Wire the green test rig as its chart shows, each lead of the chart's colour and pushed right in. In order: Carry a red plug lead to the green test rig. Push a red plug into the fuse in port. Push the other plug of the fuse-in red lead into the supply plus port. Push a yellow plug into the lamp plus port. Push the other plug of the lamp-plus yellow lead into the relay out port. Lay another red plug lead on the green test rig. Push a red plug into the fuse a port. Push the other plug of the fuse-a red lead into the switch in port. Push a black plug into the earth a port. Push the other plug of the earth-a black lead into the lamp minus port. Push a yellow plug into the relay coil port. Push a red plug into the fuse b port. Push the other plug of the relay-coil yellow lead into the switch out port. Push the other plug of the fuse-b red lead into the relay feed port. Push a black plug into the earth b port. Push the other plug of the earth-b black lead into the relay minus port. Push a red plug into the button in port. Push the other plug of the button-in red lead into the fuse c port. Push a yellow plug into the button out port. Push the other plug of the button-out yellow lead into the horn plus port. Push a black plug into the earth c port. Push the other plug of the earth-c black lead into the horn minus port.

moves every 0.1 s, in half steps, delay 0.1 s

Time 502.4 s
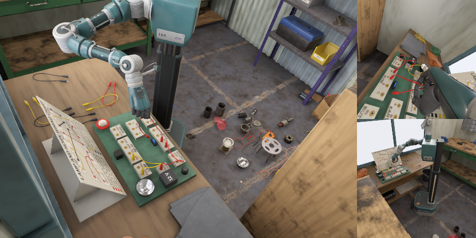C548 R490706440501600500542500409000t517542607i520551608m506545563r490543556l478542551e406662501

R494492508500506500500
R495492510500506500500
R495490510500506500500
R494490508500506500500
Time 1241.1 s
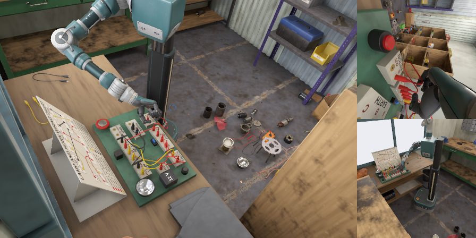C548 R503727451543552426588497548009t518530607i518564608m507544574r490540566l479539560e396676515

R498460507510502509500
R497466510511504509500
R491468516513508508500
R483470525513512506500
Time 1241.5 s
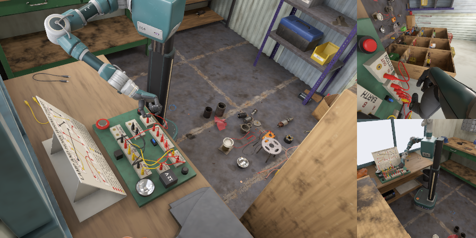C548 R501719453537560429589499546009t518530607i518564608m507544574r490540566l479539560e397646502

R470472531515516506500
R458474538516518505500e514390504
R444474547516518505500
R434472554517518507500
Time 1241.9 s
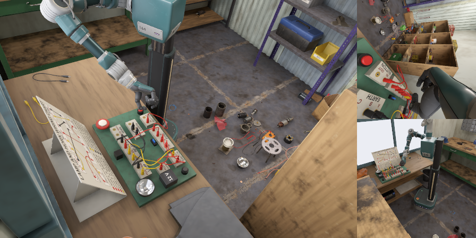C548 R495714458528568432593498537009t518530607i518564608m507544574r490540566l479539560e401625500

R428472561519520506500e473426550
R423476564519520506500
R416480564522522507500
R415486561520522508500
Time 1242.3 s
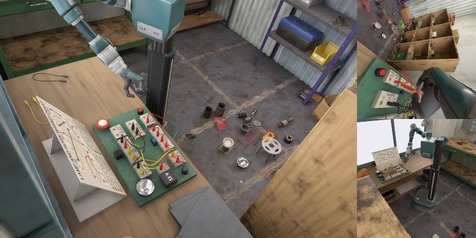C548 R477708472515578439598498522009t518530607i518564608m507544574r490540566l479539560e394607514

R437492545515516506500e450488570
R466496524510508503500
R481500513507504502500e469516534
R484500510504504501500
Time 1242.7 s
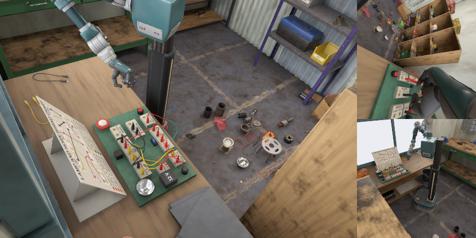C548 R465707480507583445599499512009t518530607i518564608m507544574r490540566l479539560e387606523

R484500514504506501500e473516532
R484500514503506501500
R484500514503506501500e477514531
R483500512503506501500e476514536
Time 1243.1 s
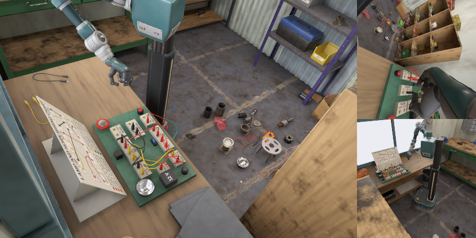C548 R461707482505585448600499508009t518530607i518564608m507544574r490540566l479539560e383608529

R483498512504504501500e476514536
R480500511504504501500e480512534
R480500509504506499500e479516537
R477504508504508499500e479516539
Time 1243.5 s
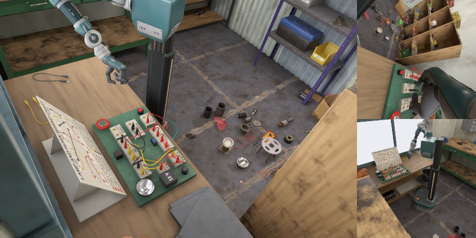C548 R456707485503587450600499504009t518530607i518564608m507544574r490540566l479539560e377612538

R477502508504506501500e483514537
R477502508504506501500e483514537
R480500509502506499500e483514537
R480502509502508499500e486514534
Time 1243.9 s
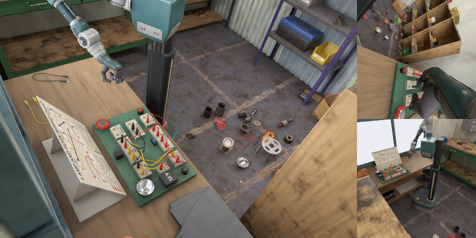C548 R451707486501588452600498499009t518530607i518564608m507544574r490540566l479539560e373615546

R476504510504508501500e488514538
R449506513508514499500e476538580
R419506517512522498500e470572629
R396510518513526495500e478590645
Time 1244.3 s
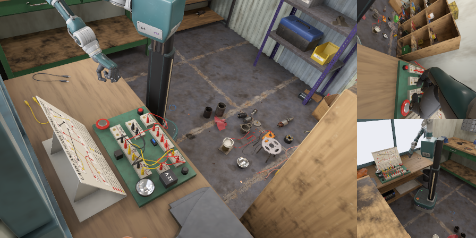C548 R444708488499589455600498493009t518530607i518564608m507544574r490540566l479539560e370619554

R386514513514526497500e493582623
R383516504514526497500e503562590
R384520500514526497500e505546566
R388522500514526497500
